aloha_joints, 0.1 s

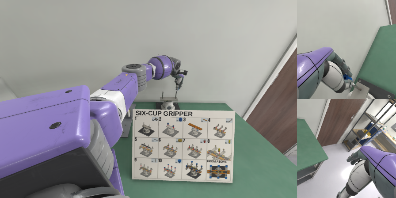R joints 25 134 37 110 119 -71 43, 422 -224 475, 0 0 -100, 100 0 0, 96, tips 15 -12 123, 21 106 124, 4 106 125, -13 107 122. L joints 119 59 -92 44 82 -52 13, 632 583 202, 5 4 -100, -91 -42 -6, 9, tips 16 -33 124, 23 -52 125, 5 -60 125, -10 -43 55. Torso joints 433. Base. Head 63 32. Camera 127 80 518, 39 76 -52, 89 -45 0
[2.069, 1.028, -1.610, 0.775, 1.424, -0.899, 0.229, 0.09, 0.016, -0.033, 0.124, 0.023, -0.052, 0.125, 0.005, -0.060, 0.125, -0.010, -0.043, 0.055, 0.431, 2.331, 0.640, 1.927, 2.073, -1.232, 0.743, 1.00, 0.015, -0.012, 0.123, 0.021, 0.106, 0.124, 0.004, 0.106, 0.125, -0.013, 0.107, 0.122, 0.433, 0.000, 0.000, 0.000, 1.101, 0.550]

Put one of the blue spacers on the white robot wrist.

[2.054, 1.033, -1.609, 0.783, 1.421, -0.882, 0.235, 0.00, 0.016, -0.050, 0.117, 0.021, -0.046, 0.122, 0.005, -0.047, 0.119, -0.010, -0.043, 0.056, 0.431, 2.330, 0.640, 1.927, 2.073, -1.232, 0.743, 1.00, 0.015, -0.012, 0.123, 0.021, 0.106, 0.124, 0.004, 0.106, 0.125, -0.013, 0.107, 0.122, 0.433, 0.000, 0.000, 0.000, 1.099, 0.550]
